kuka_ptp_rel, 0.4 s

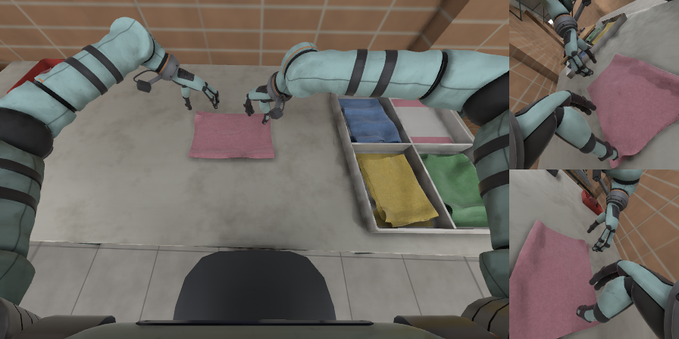R joints 98 49 -82 99 88 -53 44, 564 -7 73, 1 2 -100, 65 76 3, 39, tips 12 14 104, 18 65 105, 3 66 106. L joints 81 53 -56 69 136 -83 -34, 618 164 64, 0 -3 -100, -9 100 -3, 69, tips 13 1 105, 17 -80 106, 3 -80 105. Torso joints 158. Base. Head 0 49. Camera 192 1 450, 46 0 -89, 0 -100 0

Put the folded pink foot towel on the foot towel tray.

R: PTP_REL {A1 -0.13, A2 -2.47, A3 1.57, A4 1.54, A5 8.86, A6 -0.71, A7 -15.71}
R: GRIP(52.5)
R: SET_thumb({thumb_x -0.1, thumb_y -3.0, thumb_z 0.0})
R: SET_index({index_x 0.0, index_y 3.3, index_z 0.0})
R: SET_middle({middle_x 0.0, middle_y 2.1, middle_z 0.0})
L: PTP_REL {A1 2.74, A2 -5.81, A3 -1.10, A4 -3.08, A5 -1.47, A6 -1.33, A7 0.42}
L: GRIP(54.1)
L: SET_thumb({thumb_x 0.2, thumb_y -8.2, thumb_z -0.3})
L: SET_index({index_x -0.1, index_y 4.0, index_z -0.5})
L: SET_middle({middle_x 0.0, middle_y 4.0, middle_z 0.0})
